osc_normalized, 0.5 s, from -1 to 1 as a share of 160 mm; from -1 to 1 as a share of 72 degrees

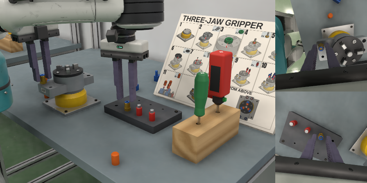R 438 -105 68, 0 -1 -100, -56 83 0, 31. L 248 85 115, 0 1 -100, 97 24 1, 26. Base. Camera 53 -853 414, 46 81 -37, 86 -50 -3

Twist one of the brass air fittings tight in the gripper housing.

[0.000, 0.000, 0.000, 0.000, 0.000, 0.000, 0.52, 0.000, 0.000, 0.000, 0.000, 0.000, 0.000, 0.81, 0.000, 0.000, 0.000]
